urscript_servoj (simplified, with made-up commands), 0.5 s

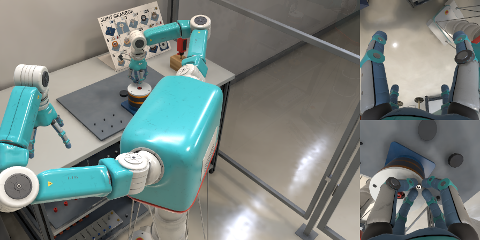R joints 60 102 -58 125 -79 81 -7, 340 -422 985, 0 0 -100, -70 -72 0, 15, tips 0 -15 122, 13 0 122, 0 14 121, -14 0 122. L joints 97 76 -46 116 -54 114 -16, 322 270 1203, 0 0 -100, 0 -100 0, 126, tips 0 73 123, 73 0 123, 0 -73 123, -73 0 123. Torso joints 435. Base. Camera -266 888 1947, 21 -74 -64, -94 -33 6
right: servoj([1.0508, 1.7815, -1.0199, 2.1762, -1.3702, 1.4145, -0.1275])
right: rq_move(225)
right: set_thumb([0.000, -0.015, 0.122])
right: set_index([0.013, 0.000, 0.122])
right: set_middle([0.000, 0.014, 0.121])
right: set_ring([-0.014, 0.000, 0.122])
left: servoj([1.6864, 1.3232, -0.8004, 2.0260, -0.9479, 1.9954, -0.2862])
left: rq_move(0)
left: set_thumb([0.000, 0.073, 0.123])
left: set_index([0.073, 0.000, 0.123])
left: set_middle([0.000, -0.073, 0.123])
left: set_ring([-0.073, 0.000, 0.123])
set_torso([0.435])
set_base([0.000, 0.000, 0.0000])

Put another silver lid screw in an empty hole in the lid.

right: servoj([1.0132, 2.1267, -1.0328, 2.3072, -1.2190, 1.3117, -0.3296])
right: rq_move(186)
right: set_thumb([0.000, -0.024, 0.123])
right: set_index([0.023, 0.000, 0.123])
right: set_middle([0.000, 0.023, 0.123])
right: set_ring([-0.023, 0.000, 0.123])
left: servoj([1.6852, 1.3240, -0.8003, 2.0256, -0.9486, 1.9952, -0.2879])
set_base([0.000, 0.000, -0.0001])
